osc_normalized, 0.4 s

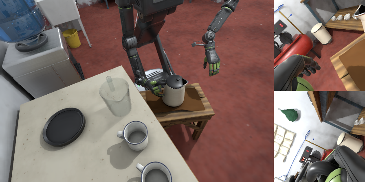R 361 -160 659, 54 80 28, 83 -56 -1, 12, tips 15 -1 125, 15 21 93, 5 32 74, -8 30 66, -31 92 108. L 399 170 659, 14 -4 -99, -93 33 -14, 80, tips 15 1 124, 21 -95 125, 4 -94 125, -13 -94 121, -27 -94 107. Camera 898 -523 1375, -62 20 -76, 43 90 -12

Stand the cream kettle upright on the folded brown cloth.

[0.000, -0.001, -0.025, 0.000, 0.000, 0.000, 0.74, 0.000, 0.000, 0.000, 0.000, 0.000, 0.000, 0.000, 0.000, 0.000, 0.000, 0.000, 0.000, 0.000, 0.000, 0.000, -0.002, 0.004, -0.023, 0.000, 0.000, 0.000, -0.67, 0.000, 0.000, 0.000, 0.000, 0.000, 0.000, 0.000, 0.000, 0.000, 0.000, 0.000, 0.000, 0.000, 0.000, 0.000]
